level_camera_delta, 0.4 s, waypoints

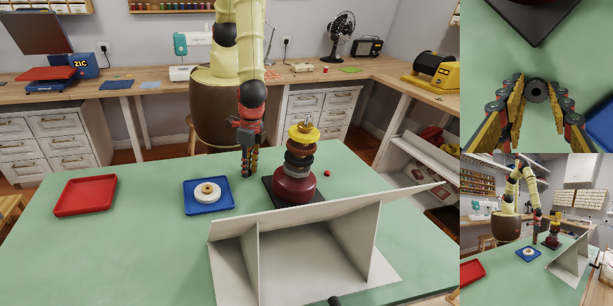R 65 524 654, 0 100 0, -52 0 -85, 30. Base. Camera 547, 0 57 82, 100 0 0

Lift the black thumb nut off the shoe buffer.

R502500499500500500519 B500500500
